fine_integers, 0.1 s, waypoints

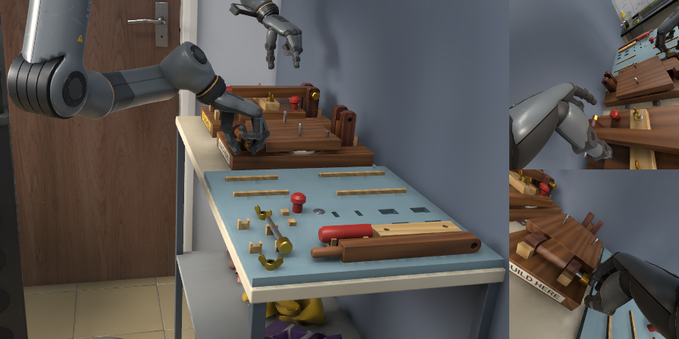R 403 -81 861, 14 -3 -99, 97 -19 14, 17, tips 17 30 124, 25 64 124, 6 64 124, -13 40 67. L 652 235 979, 8 -19 -98, -38 90 -21, 56, tips 17 3 124, 28 -95 125, 6 -44 75, -13 -41 66. Base. Camera -91 -1167 1246, 41 85 -34, 91 -41 6
40282,-8051,86136,23347,19300,1324,1723,1699,2995,12357,2503,6364,12435,560,6372,12428,-1309,4002,6663,65236,23462,97866,-6172,30242,-3205,5574,1675,280,12358,2798,-9506,12497,560,-4384,7502,-1316,-4077,6635,0,0,0

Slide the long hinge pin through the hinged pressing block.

40423,-7025,86112,23259,19417,1331,1800,1619,3031,12272,2501,6276,12429,560,6364,12431,-1338,4095,6552,65222,23381,97782,-6172,30243,-3204,5582,1727,217,12361,2848,-9576,12494,560,-4385,7513,-1318,-4077,6645,1,-1,-6
